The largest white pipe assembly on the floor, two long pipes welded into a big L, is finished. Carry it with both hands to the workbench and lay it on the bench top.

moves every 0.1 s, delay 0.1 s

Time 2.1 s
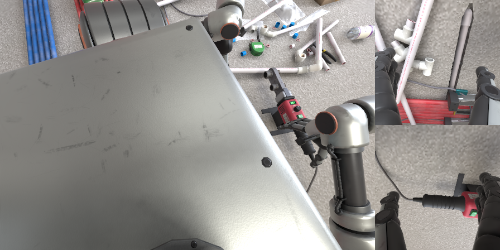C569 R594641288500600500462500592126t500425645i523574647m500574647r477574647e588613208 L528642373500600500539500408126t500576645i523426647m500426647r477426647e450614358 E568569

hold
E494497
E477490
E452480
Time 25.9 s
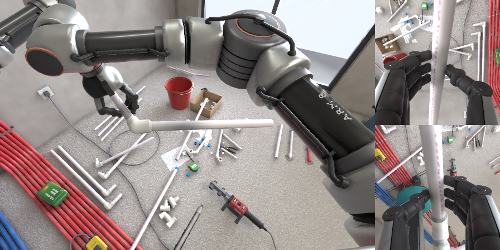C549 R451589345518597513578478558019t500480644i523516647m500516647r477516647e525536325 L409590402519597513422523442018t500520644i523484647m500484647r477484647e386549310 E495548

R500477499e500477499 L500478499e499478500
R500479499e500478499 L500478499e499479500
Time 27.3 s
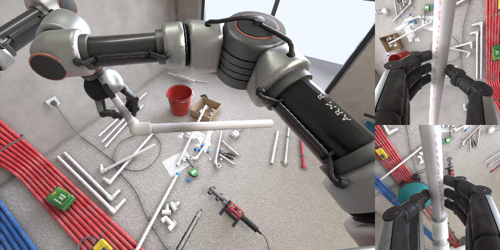C549 R451591345519597513578478558019t500480644i523516647m500516647r477516647e525536325 L409591401518597513422522442018t500521644i523484647m500485647r477485647e386549310 E495548

hold
B499499499
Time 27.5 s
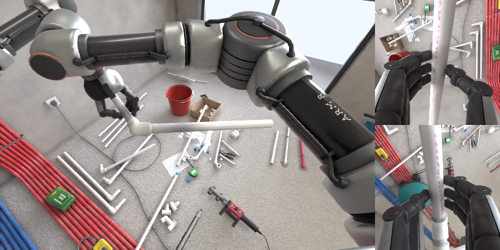C549 R451591345519597513578478558019t500480644i523516647m500516647r477516647e525536325 L409591401518597513422522442018t500521644i523484647m500485647r477485647e386549310 E495548

B496496498
B493492496
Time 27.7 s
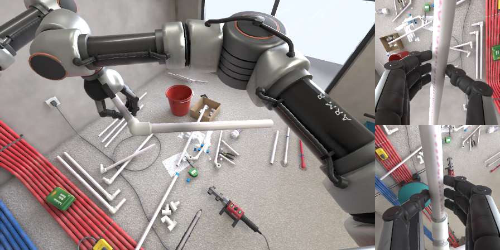C549 R451591345519597513578478558019t500480644i523516647m500516647r477516647e526536324 L409592401519597513422522442018t500521644i523484647m500485647r477485647e387549310 E495548

B491489494
B488485493
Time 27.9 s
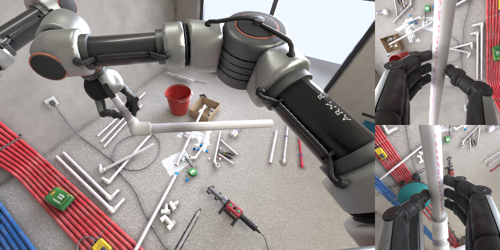C549 R451591345519597513578478558019t500480644i523516647m500516647r477516647e525536325 L409592401519597513422522442018t500521644i523484647m500485647r477485647e386549310 E495548

B485481491
L501499500 B483477489
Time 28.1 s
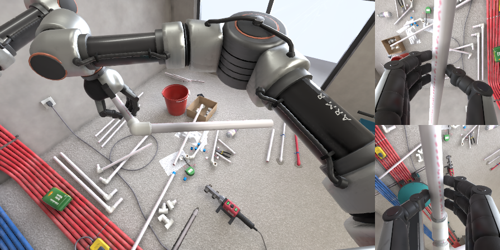C549 R451591345519597513578478558019t500480644i523516647m500516647r477516647e527536324 L409592401519597513422522442018t500521644i523485647m500485647r477485647e388549310 E495548

B480474487
B477471486
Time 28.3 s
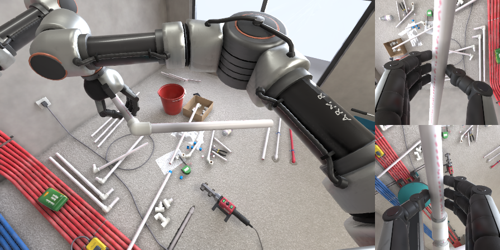C549 R451591345519597513578478558019t500480644i523516647m500516647r477516647e528536323 L409592402519597513422522442018t500521644i523485647m500485647r477485647e389549310 E495548

B476466484
B474463483
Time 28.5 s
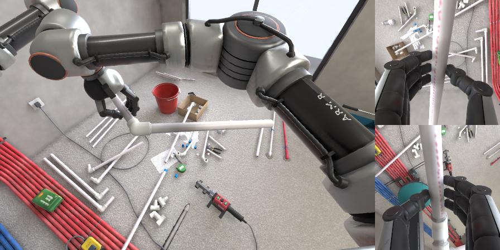C549 R451591345519597513578478558019t500480644i523516647m500516647r477516647e528536323 L409591402519597513422522442018t500521644i523485647m500485647r477485647e389549310 E495548

B472460481
B471456480
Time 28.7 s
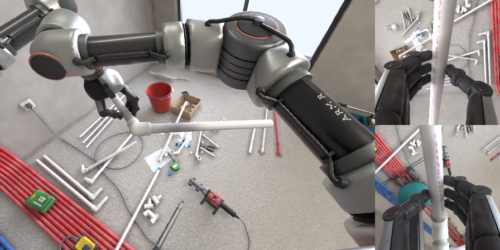C549 R451591345519597512578478558019t500480644i523516647m500516647r477516647e529536323 L409592402519597513422522442018t500521644i523485647m500485647r477485647e390549310 E495548

B469453479
B468450478
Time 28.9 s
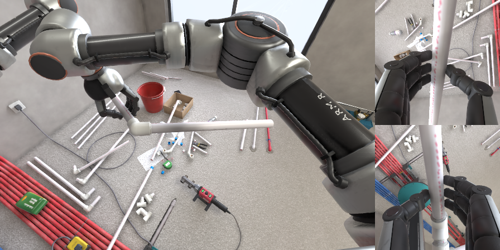C549 R451591345519597512578478558019t500480644i523516647m500516647r477516647e529536323 L409592402519597513422522442018t500521644i523485647m500485647r477485647e390549309 E495548

B468447476
B468445475
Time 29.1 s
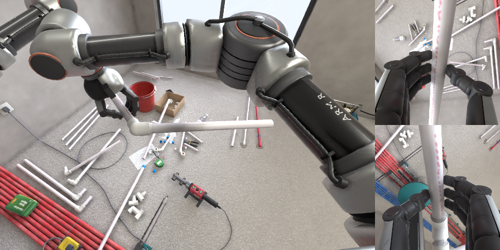C549 R451591345519597513578478558019t500480644i523516647m500516647r477516647e530536323 L409591402519597513422522442018t500521644i523485647m500485647r477485647e390549310 E495548

B468442475
B468439475
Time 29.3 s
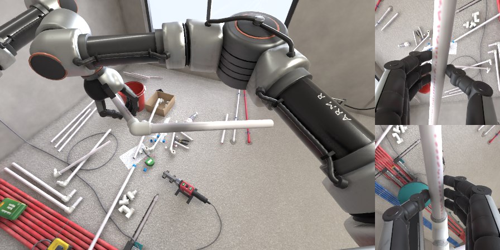C549 R451591345519597513578478558019t500480644i523516647m500516647r477516647e530536323 L409591402518597513422522442018t500521644i523485647m500485647r477485647e391549310 E495548

B468437474
B469436473
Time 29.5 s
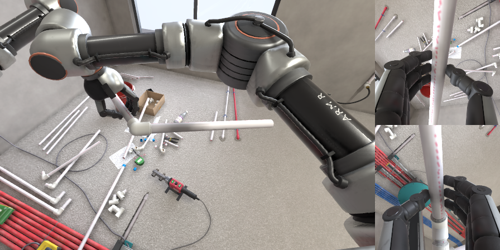C549 R451591345519597513578478558019t500480644i523516647m500516647r477516647e525536325 L409592402518597513422522442018t500521644i523485647m500485647r477485647e386549310 E495548

B470435473
B471434473
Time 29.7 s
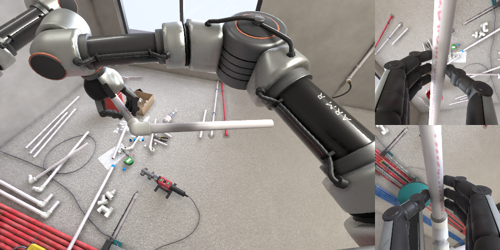C549 R451591345518597513578478558019t500480644i523516647m500516647r477516647e530536323 L409591402518597513422522442018t500521644i523485647m500485647r477485647e391549310 E495548

B473433473
B474432473
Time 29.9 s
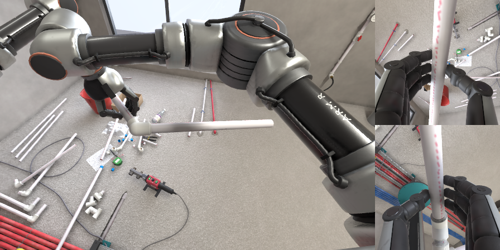C549 R451591345518597513578478558019t500480644i523516647m500516647r477516647e525536325 L409591402518597513422522442018t500521644i523485647m500485647r477485647e386549310 E495548

B476432474
B478433474
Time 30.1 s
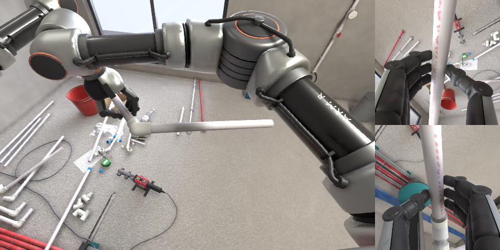C549 R451591345518597513578478558019t500480644i523516647m500516647r477516647e530536324 L409591402518597513422522442018t500521644i523485647m500485647r477485647e391549311 E495548

R500499500 B479435474
B481436475
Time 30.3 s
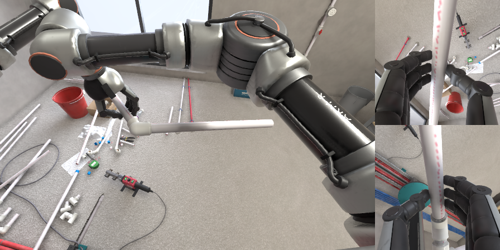C549 R451591345518598513578478558019t500480644i523516647m500516647r477516647e530536324 L409591402518598513422522442018t500521644i523485647m500485647r477485647e390549311 E495548

B484437476
B485439476
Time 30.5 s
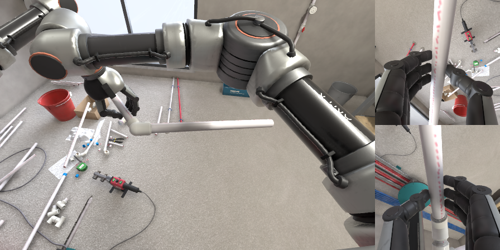C549 R451591345518597513578478558019t500480644i523516647m500516647r477516647e530536324 L409591402518597513422522442018t500521644i523485647m500485647r477485647e390549311 E495548

B486442477
B489445479
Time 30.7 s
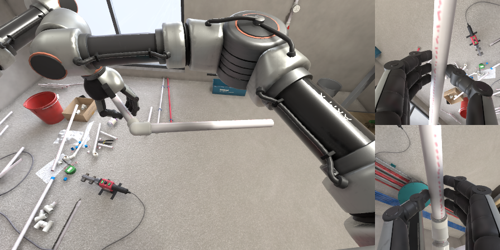C549 R451591345518598512578478558019t500480644i523516647m500516647r477516647e529536324 L409591401518598513422522442018t500521644i523485647m500485647r477485647e390549311 E495548

B490448480
B492451481
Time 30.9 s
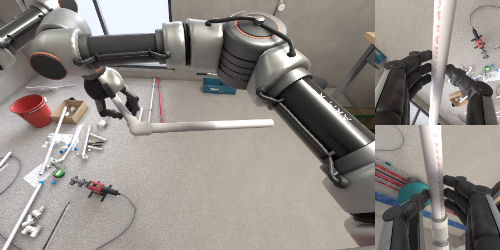C549 R451591345518598513578478558019t500480644i523516647m500516647r477516647e529536324 L409591402518598513422522442018t500521644i523485647m500485647r477485647e389549311 E495548

B493455482
B493459484
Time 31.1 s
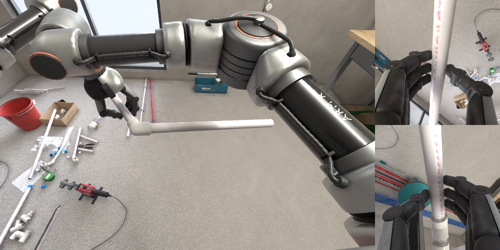C549 R451591345518598512578478558019t500480644i523516647m500516647r477516647e525536324 L409591401518598513422522442018t500521644i523485647m500485647r477485647e386549310 E495548

B496462486
B497467487
